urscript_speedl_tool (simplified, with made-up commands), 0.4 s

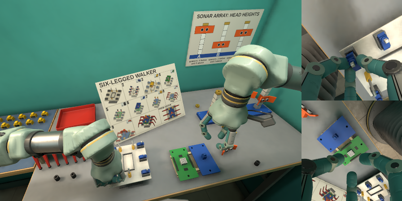R 205 379 290, 0 100 0, -84 0 -55, 28, tips 0 -22 147, 19 11 147, -20 11 147. L -130 514 234, -3 100 9, -22 -9 97, 8, tips 0 16 147, 7 -7 145, -7 -7 144. Base. Head -13 38. Camera 603, 0 62 79, 100 0 0

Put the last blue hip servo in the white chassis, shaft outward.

right: speedl(in_tool([0.000, 0.000, 0.000, 0.00, 0.00, 0.00]), a=5)
right: rq_move(204)
right: set_thumb([0.000, 0.000, 0.000])
right: set_index([0.000, 0.000, 0.000])
right: set_middle([0.000, 0.000, 0.000])
left: speedl(in_tool([0.000, -0.002, 0.023, 0.00, -0.01, 0.02]), a=5)
left: rq_move(255)
left: set_thumb([0.000, 0.000, 0.000])
left: set_index([0.000, 0.000, 0.000])
left: set_middle([0.000, 0.000, 0.000])
set_base([0.000, 0.000, 0.000])
set_head([0.00, 0.00])
